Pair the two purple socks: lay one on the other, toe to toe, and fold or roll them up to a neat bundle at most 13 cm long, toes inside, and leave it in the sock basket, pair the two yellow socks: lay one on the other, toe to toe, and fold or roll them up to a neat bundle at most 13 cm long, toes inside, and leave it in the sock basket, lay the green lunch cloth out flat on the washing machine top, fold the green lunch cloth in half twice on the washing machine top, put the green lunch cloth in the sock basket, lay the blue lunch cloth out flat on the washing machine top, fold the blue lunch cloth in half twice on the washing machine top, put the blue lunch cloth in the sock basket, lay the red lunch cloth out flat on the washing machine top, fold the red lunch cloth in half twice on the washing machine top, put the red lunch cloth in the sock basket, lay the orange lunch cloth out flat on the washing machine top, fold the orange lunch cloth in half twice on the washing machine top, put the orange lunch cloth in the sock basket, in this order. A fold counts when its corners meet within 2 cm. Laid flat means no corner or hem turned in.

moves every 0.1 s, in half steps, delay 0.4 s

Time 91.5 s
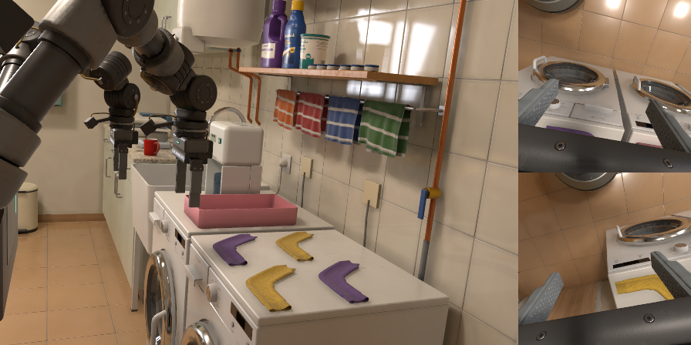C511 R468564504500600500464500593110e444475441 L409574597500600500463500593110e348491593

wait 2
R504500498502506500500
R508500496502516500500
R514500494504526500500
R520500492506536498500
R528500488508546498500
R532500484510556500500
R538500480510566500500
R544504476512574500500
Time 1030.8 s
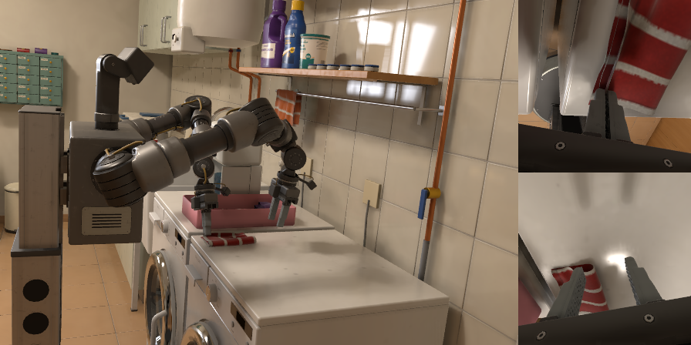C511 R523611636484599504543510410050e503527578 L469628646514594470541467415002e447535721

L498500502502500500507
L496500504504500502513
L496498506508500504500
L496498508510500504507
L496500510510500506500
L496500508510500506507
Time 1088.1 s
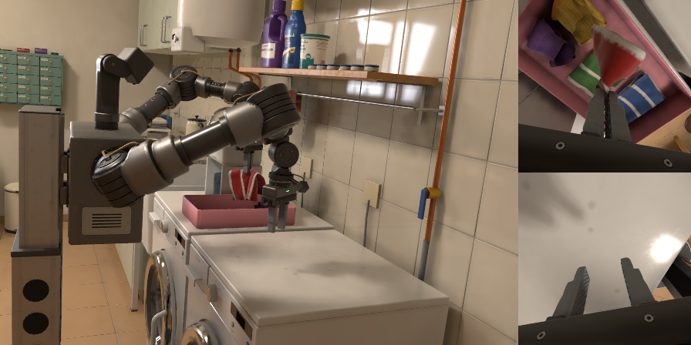C511 R521604593500600500443500418041e510517534 L497586710500600500448500415004e435508714

L504498500500462500500
L504496498500462500500e502494490
L504496498500462500500
L504496498500462500500
L502498498500464500500
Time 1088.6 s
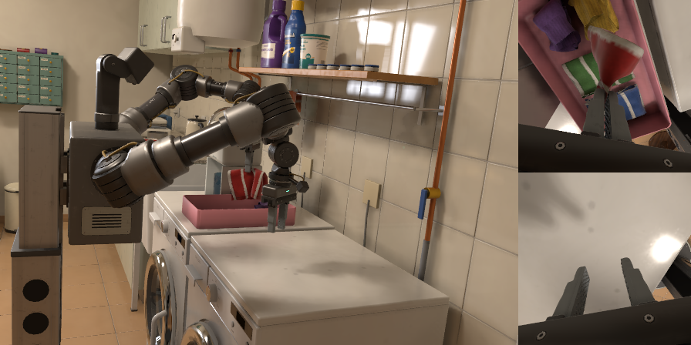C511 R521603593500600500443500418041e510517534 L498585710500600500480500402004e436508713

L502500500500466500500e502498498
L502498498500468500500
L502496498500470500500e502492492
L502498498500474500500
L502498500500478500500
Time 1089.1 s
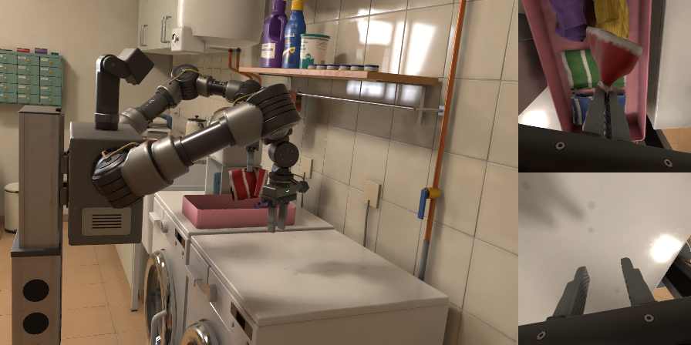C511 R521604593500600500443500418041e510517534 L499584709500600500513500401004e436508712

L502500500500482500500
L500500500500484500500
L500500498500488500500
hold
L500498500500498500500
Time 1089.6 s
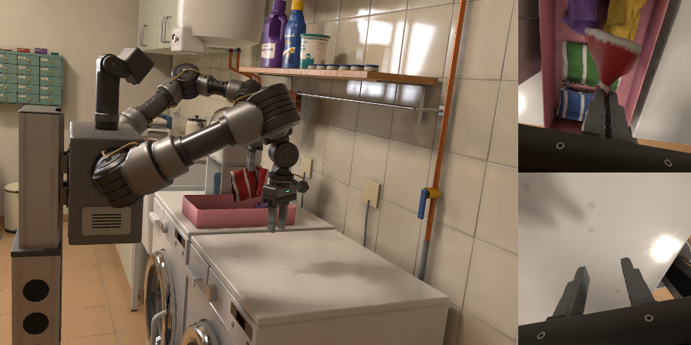C511 R521604593500600500443500418041e510517534 L500584709500600500536500407004e437508711

hold
L500500500
hold
hold
hold
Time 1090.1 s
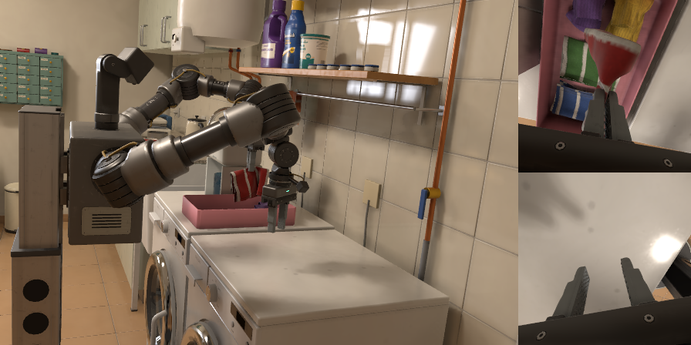C511 R521604593500600500443500418041e510517534 L500584709500600500542500409004e437508711

hold
hold
L502500494
L502500484
L506500470
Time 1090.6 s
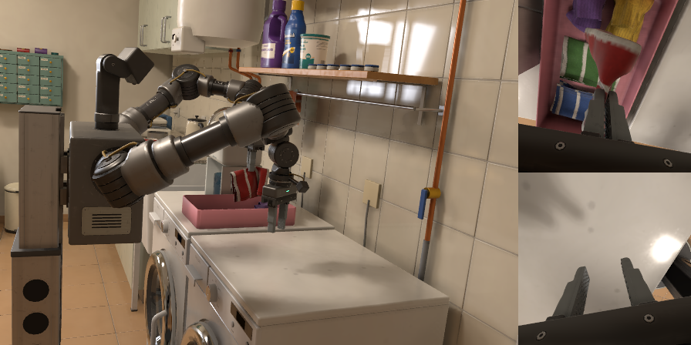C511 R521604593500600500443500418041e510517534 L500584709500600500542500409004e437508711

L508500456500502500500
L510500444
L511500436500502500500
L511502428500504500500e516484464
L513502424e516482458
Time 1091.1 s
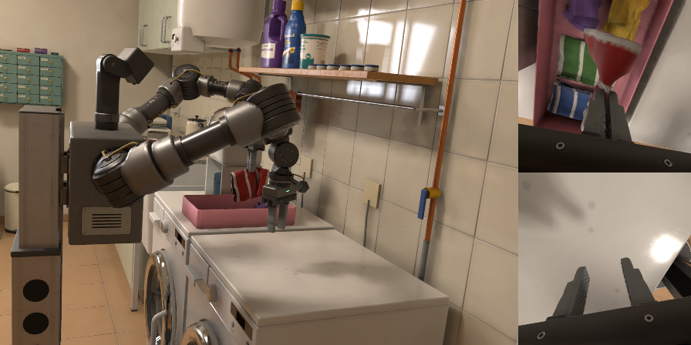C511 R521604593500600500443500418041e510517534 L500584706500600500542500409004e438508711

L513500422500504500500e520488460
L513502422e524498464
L513504426500502500500
L511504432500502500500
L511504434
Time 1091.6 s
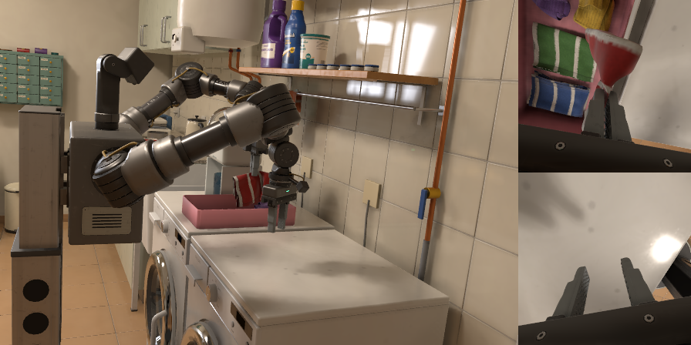C511 R521604593500600500443500418041e510517534 L504584688500600500540500408004e443505701

L511506432498502500500
L513510428498504500500
L513514426
L513518422
L513520424500502500500
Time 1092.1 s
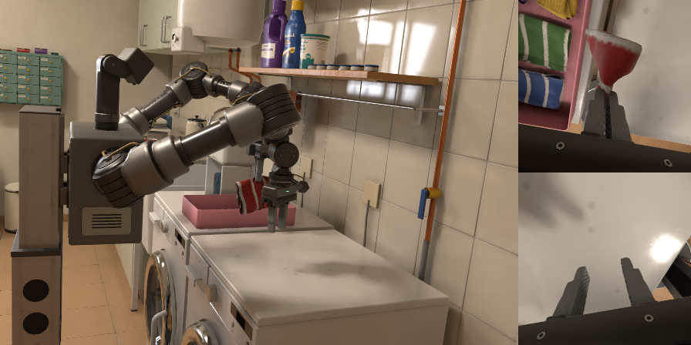C511 R521604593500600500443500418041e510517534 L507585669500600500538501407004e449506692

L513522426
L511524432
L512524440
L510526448500502498500
L508526464
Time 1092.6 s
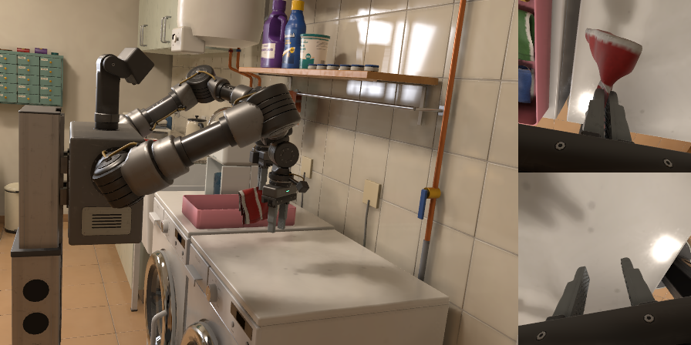C511 R521604593500600500443500418041e510517534 L511590650500600500536500407004e457510680

L502528476
L500528490
L500528496
L500518500
hold
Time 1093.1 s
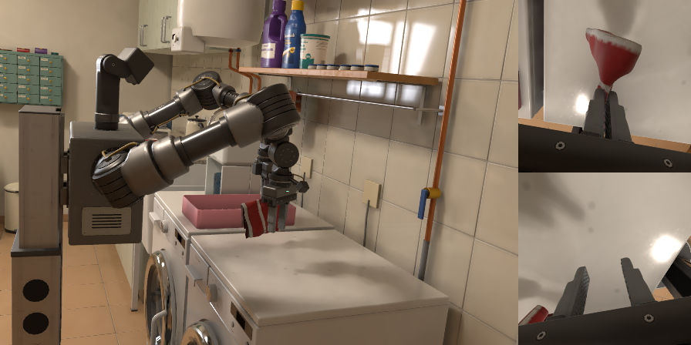C511 R521604593500600500443500418041e510517534 L513596637500600500535500406004e462514673

hold
hold
L500514500e502502498
L500528500
L500534500
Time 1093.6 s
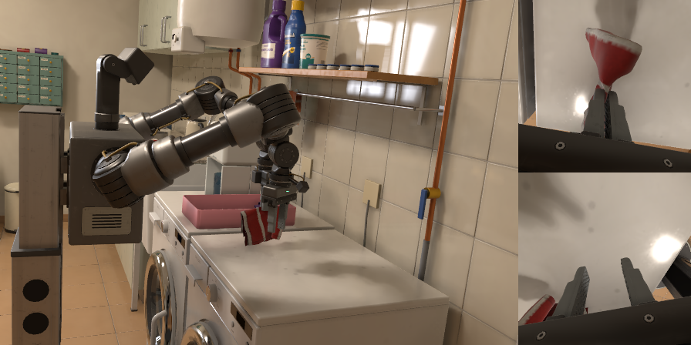C511 R521604593500600500443500418041e510517534 L513601637500600500535500406004e463517673

L500530500
L498528504
L496524510
L494520516
L492518522
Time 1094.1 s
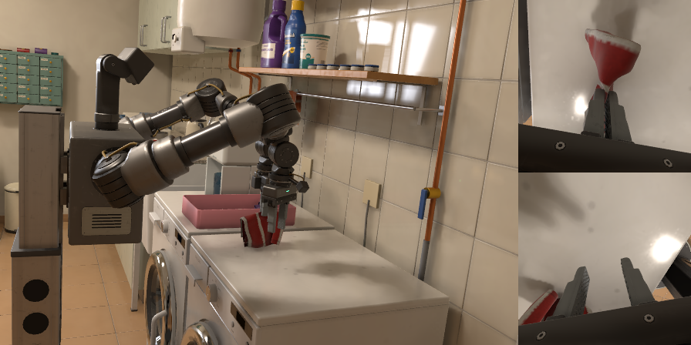C511 R521604593500600500443500418041e510517534 L513607636500600500535500406004e465519674

L488516526
L488516528
L488516530
L490518528
L490518528
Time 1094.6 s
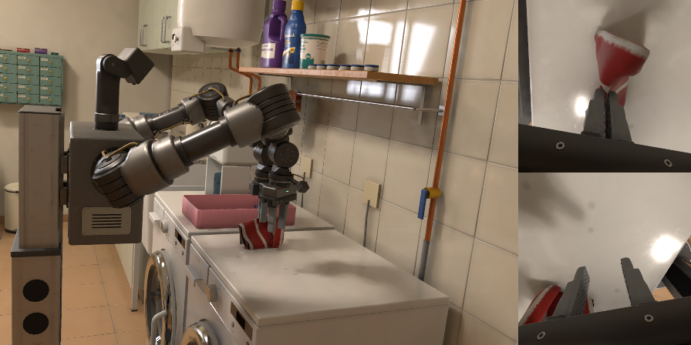C511 R521604593500600500443500418041e510517534 L512612641500600500535500406004e465522679

L490518526
L490518526
L490518526
L490518526
L490518526
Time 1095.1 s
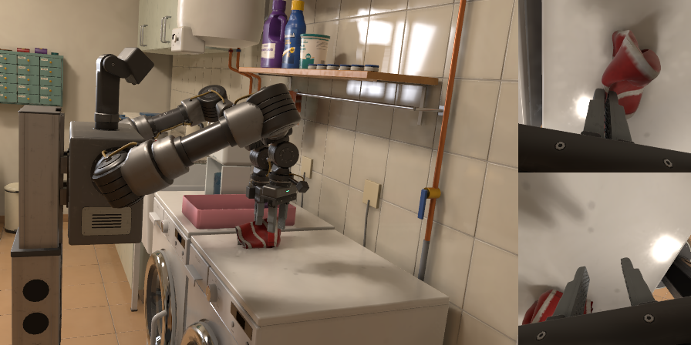C511 R521604593500600500443500418041e510517534 L509616647500600500535500406004e464524684

L490518526
L488518526
L488518528
L488518532
L488518532
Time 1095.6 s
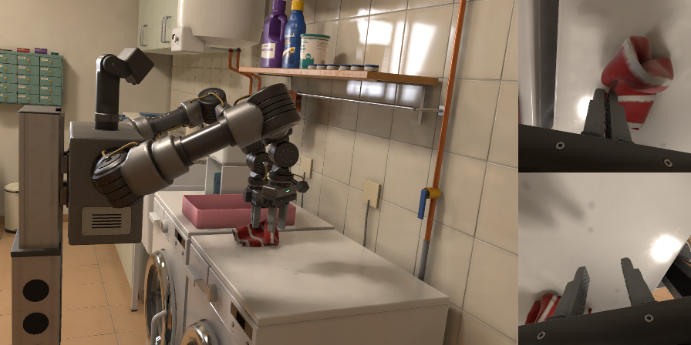C511 R521604593500600500443500418041e510517534 L507621654500600500535500406004e463526691

L488518532e490504522
L490514526
L492510518
L496504510
hold
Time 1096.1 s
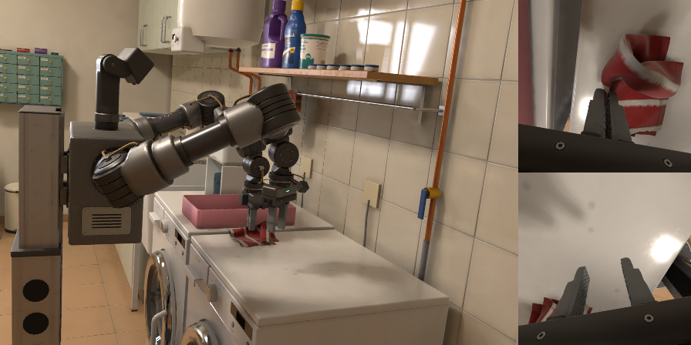C511 R521604593500600500443500418041e510517534 L504626662500600500535500406004e461529698

hold
hold
R500500500500498500500 L500494498
R502500500 L500488496
R504500498500498500500 L498480492
R504500498500496500500 L498472490
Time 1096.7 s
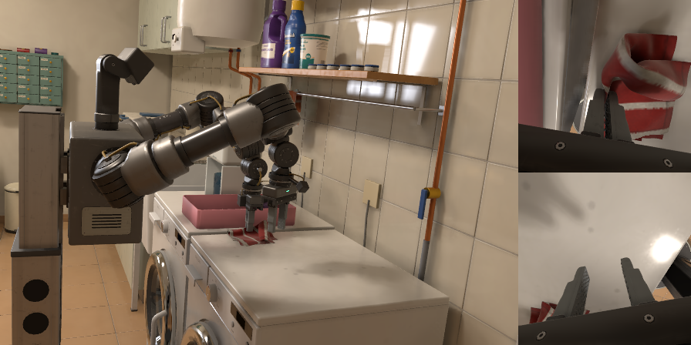C511 R521604593500600500443500418041e510517534 L503627665500600500535500406004e460530700

R506498498500494500500 L496464488
R506498498500494500500 L496462490
R508500496500494500500 L494462492
R508500496500494500500 L492462492
R510500496500492500500 L490464494
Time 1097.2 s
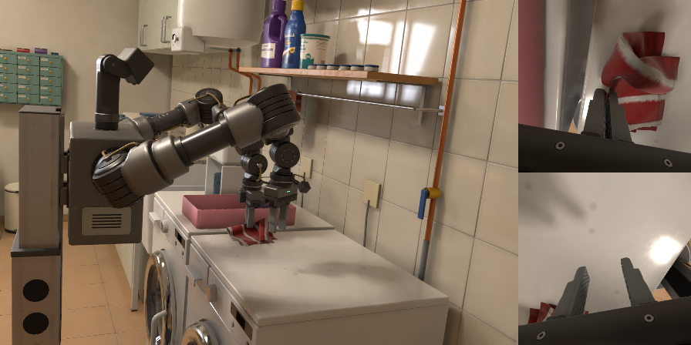C511 R522604593500600500445500416041e510517534 L502622663501600500535500406004e459526699

R510500496500492500500 L488464500500500502500
R510500496500492500500 L486462504
R510500496500490500500 L482460504
R510498496500490500500 L480462504
R510498496500492500503 L480466506
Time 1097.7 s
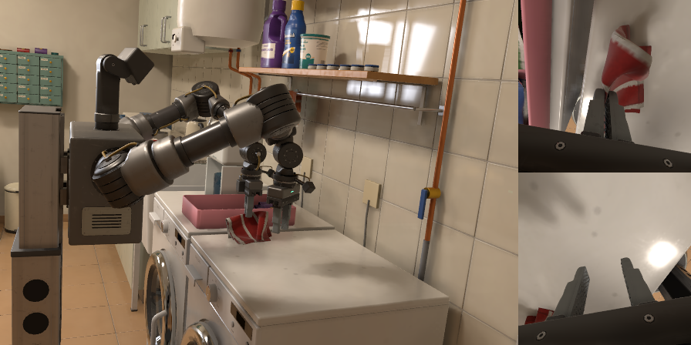C511 R525604592500600500451500413041e510517534 L500612661500600500535500406004e456520699

R510500496500492498500 L480474504
R512500496500492498500 L480484502e482482508
R512500496500492500500 L480494500
R510500498500492500500 L480504500
R508500498500492500500 L480512498
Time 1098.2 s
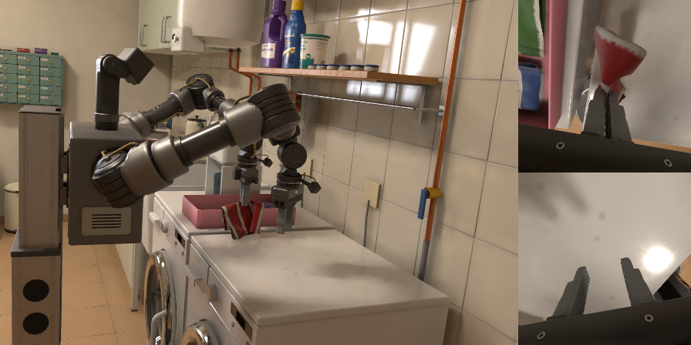C511 R527603591500600500457500409044e510517533 L496604663500600500535500406004e451514701

R506500498500494500500 L482518498
R506498498500494500500 L484520498
R506500498 L488520498
R504500498 L492520494
R502500498500498500500 L496518488
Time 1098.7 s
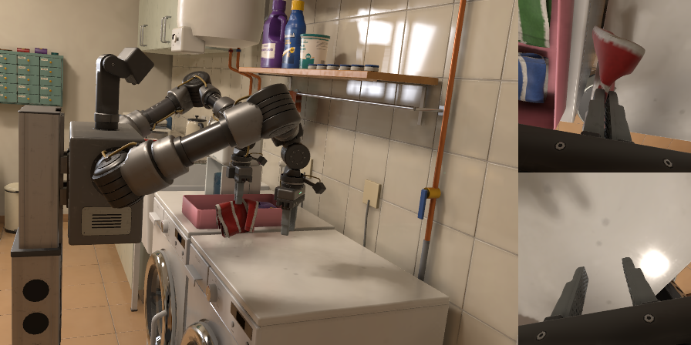C511 R530603590500600500463500407044e510517533 L491604663500600500535500406004e449513703

L500518482
L504518478
L502512484
hold
hold
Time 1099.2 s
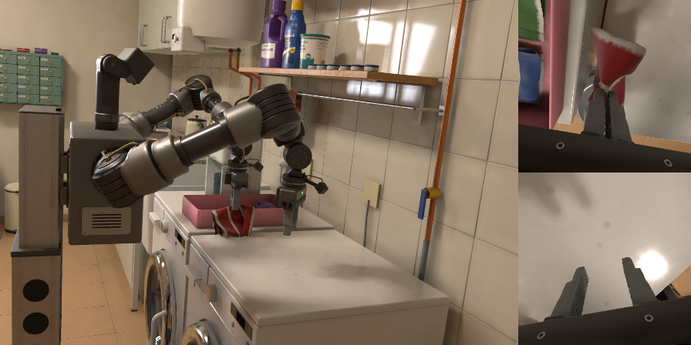C511 R531603590500600500466500406044e510517533 L489609661500600500535500406004e450516704

hold
hold
hold
L504506488
L508514476
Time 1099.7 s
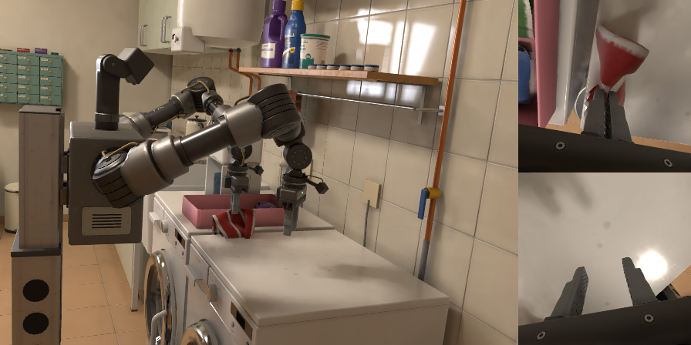C511 R531603590500600500466500406044e510517533 L489611658500600500535500406004e452518702

L510518470
L510518470
L508518474
L508516476
L508516476
L508514476
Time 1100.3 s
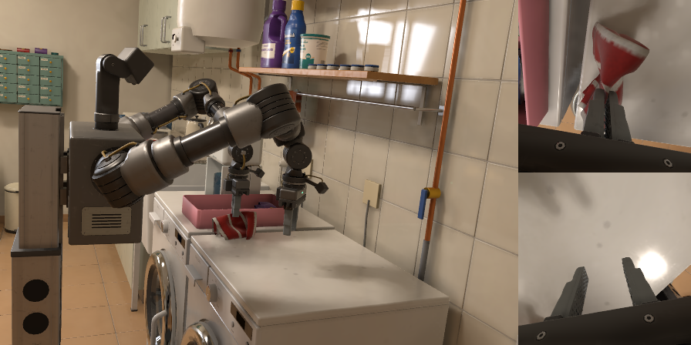C511 R531603590500600500466500406044e510517533 L491614655500600500535500406004e455519699

L508516476
L508514476
L508514476e514506478
L508514478e512504478
L508514478
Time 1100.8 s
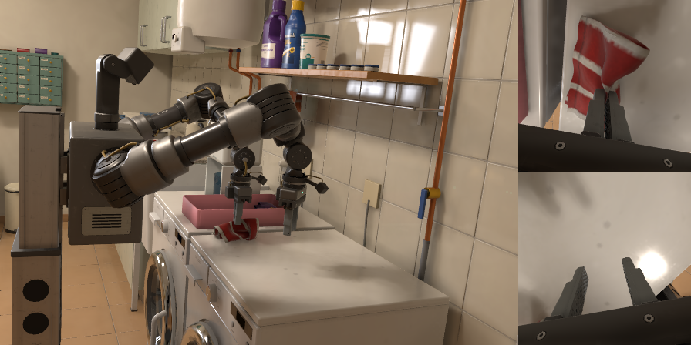C511 R531603590500600500466500406044e510517533 L493618648500600500535500406004e461523693

L508514476
L510514476
L510516476
L508514476
L508512478
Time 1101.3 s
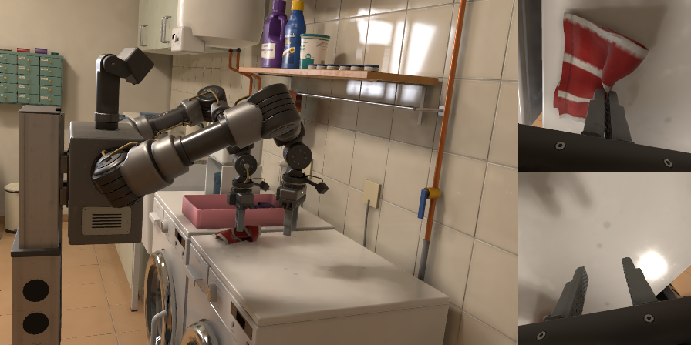C511 R531603590500600500466500406044e510517533 L495622643500600500535500406004e463525688

L508512478
L508512478
L508512478
L508510478
L508508478
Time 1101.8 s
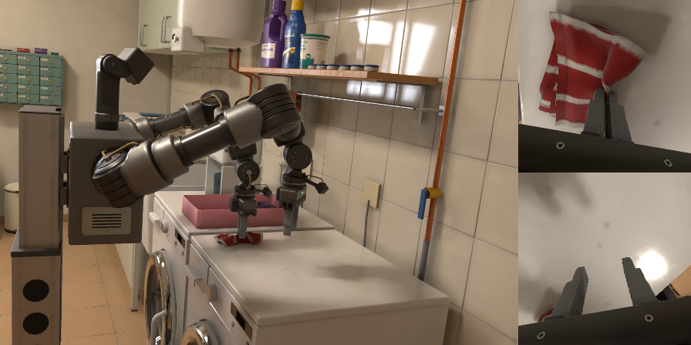C511 R531603590500600500466500406044e510517533 L497625636500600500535500406004e467528682

L508508480
L506508482
L504506488
L502504494
hold
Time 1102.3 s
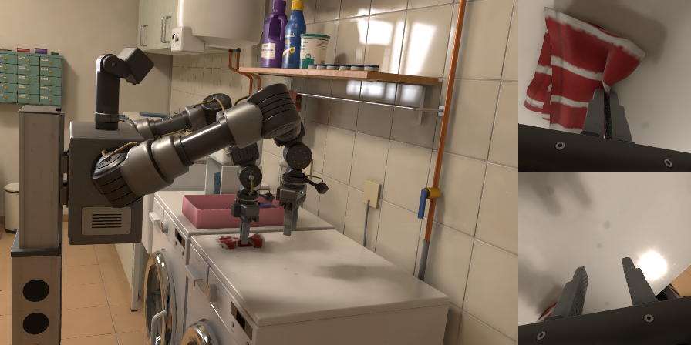C511 R531603590500600500466500406044e510517533 L499628630500600500535500406005e470531676

L500504500500500500490
hold
hold
hold
hold
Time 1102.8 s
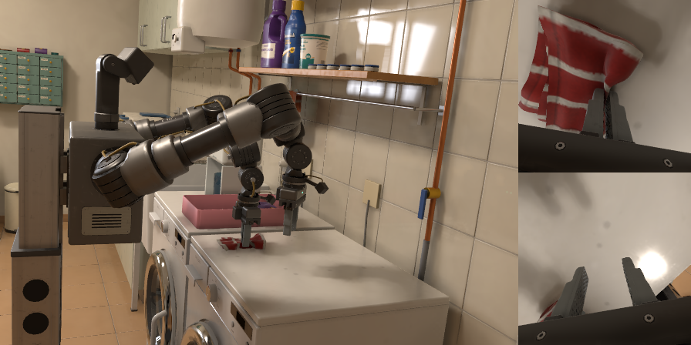C511 R530603590500600500466500406044e510517533 L500629628500600500535500406005e470531675

hold
R502500502500498500500 L500504498498500498510
R502500506 L502502494498500498516
R502502510500494502500 L504498492
R500502514500490502500 L504494490500500500516
R500502518500488502500 L502490492
R502500520500486502500 L502488492500500500508
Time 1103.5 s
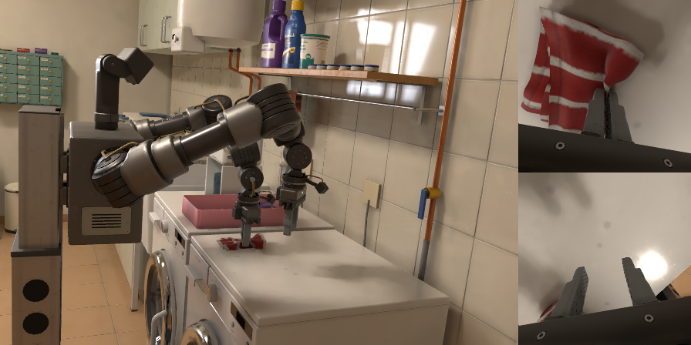C511 R531603590500600500467500406044e510517534 L500628628500600500535500406014e470531675

R502502524498484504500 L502486496
R504502528498482504500 L500486500500500500508
R504504530500480504500 L500484502
R504502530500480502500 L500482502
R502502530500480502500 L498478502
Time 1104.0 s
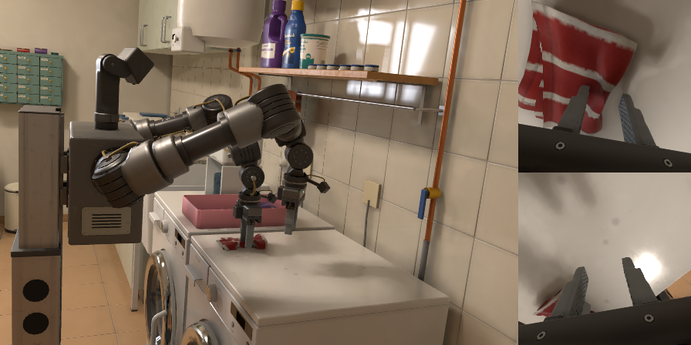C511 R531604595498600500477499403044e510517539 L501626626500600500535500406038e470530673

R502502532500480504500 L494478506500500498500
R504502532500478504500 L492476514502500496500
R504502532500478504500 L490474520502500494500
R504502530500480504500 L488470524504500492500
R502504528500482504500 L486470528504500492503e478466522
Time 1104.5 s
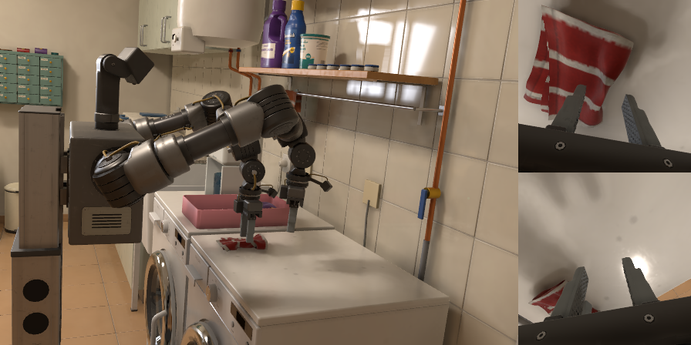C511 R532605602495600499495498400044e509518549 L501621626501600500535500406046e469527674

R502504526500484502500 L486472528504500492500
R502502524500484502500 L486474528504500492500
R502500520500486502500 L488478526502500492500
R504500516500490502500 L488480524502500492500
R502500510500492502500 L492486516502500494500
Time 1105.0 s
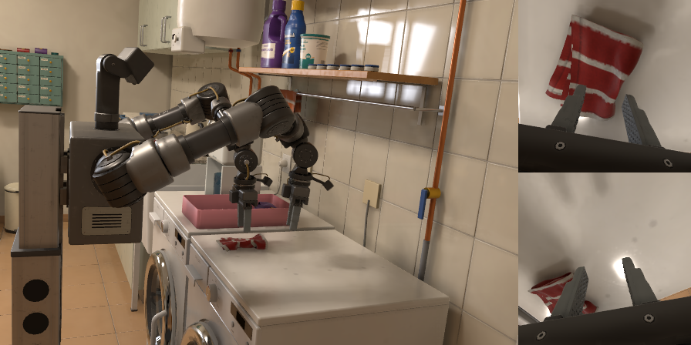C511 R533605609492600497511498401044e508519557 L498615632506600502535500406049e465521678

R502502506 L494490510
hold
R500500500 L500498502
hold
hold
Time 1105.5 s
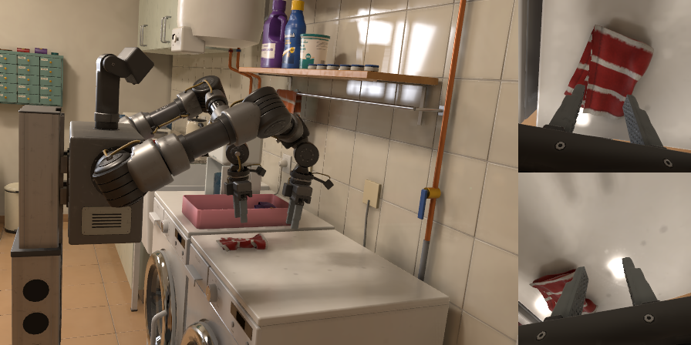C511 R534606613490599496521498402044e506520564 L495610638513599504535500406049e460516684

hold
L496504500500502500503
L494508500500506502500
L488514502498510504500
L484520504496512506500
L480526506494514508500
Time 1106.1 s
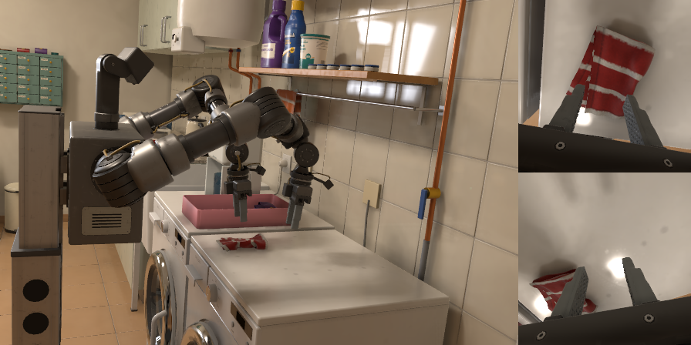C511 R534606613490599496521499402044e506520564 L495610638513599505534500406052e460516685

L480530504494516508500
L478532504494518508503
L478534504494518508500
L480534506494516508500
L482532504496514506500
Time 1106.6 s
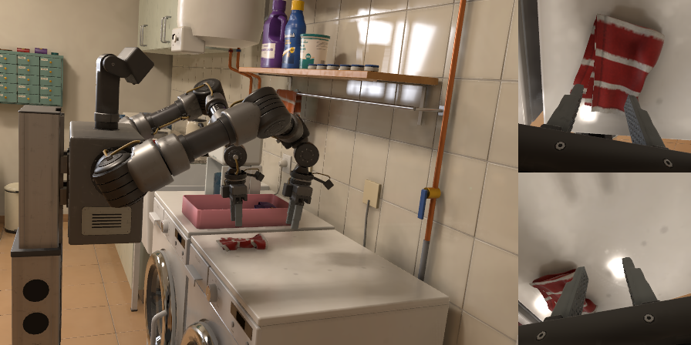C511 R534606614490599496521499402044e506520564 L491616639508600500524498403052e461520689

L486528504498510504500
L490524502498508504500
L496522500
L498520500e504508500
L500520500
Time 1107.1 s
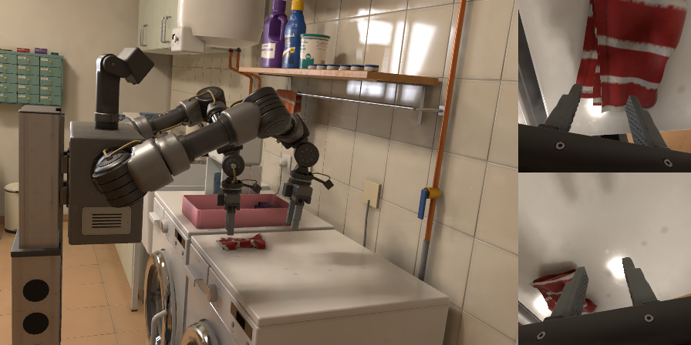C511 R534606614490599496521499402044e506520564 L486624640502600496511495401055e462526693

L500516500
L500514500
L500510500
hold
L500502500500500500497
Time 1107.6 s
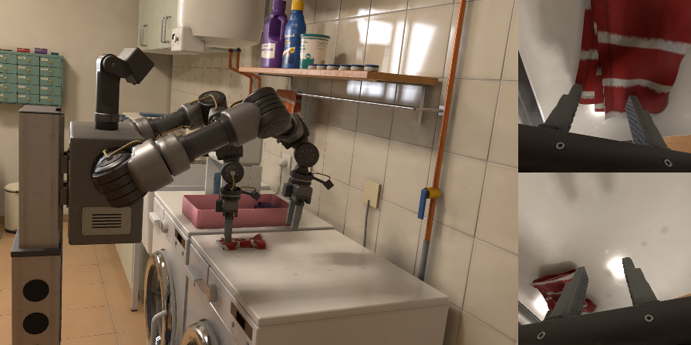C511 R534606613490599496521499402044e506520564 L486629640500600495509495401055e464529693

L500500500500500500496
L500500502500500500505
L500500504500500500490
L498500504498500500497
L498500506498500500507
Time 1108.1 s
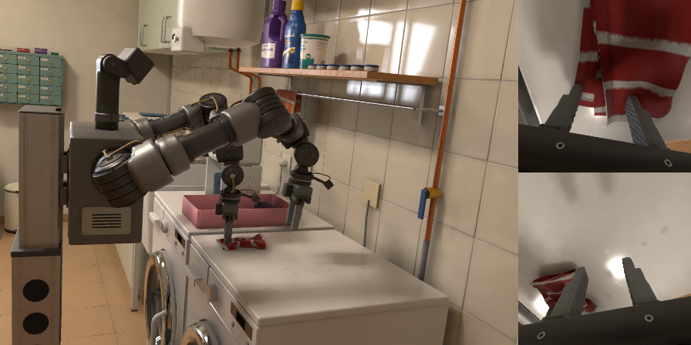C511 R534606613490599496521499402044e506520564 L486630640500600495509495401052e464531693

hold
L500500504500500500495
R500500500 L500500504
L500500504498500500500
L498500504498500500497
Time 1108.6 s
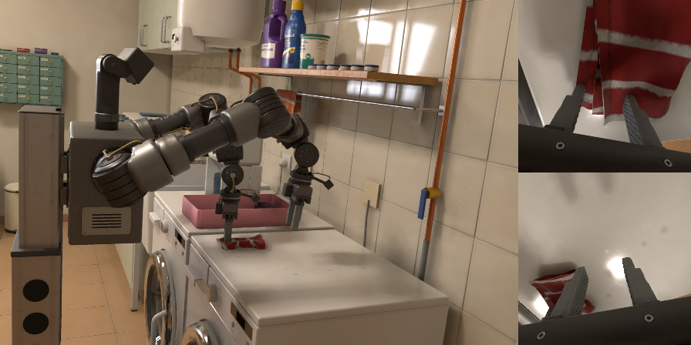C511 R534606613490599496521499402044e506520564 L486630641500600494509494401049e463531694

hold
L500500500
hold
hold
hold
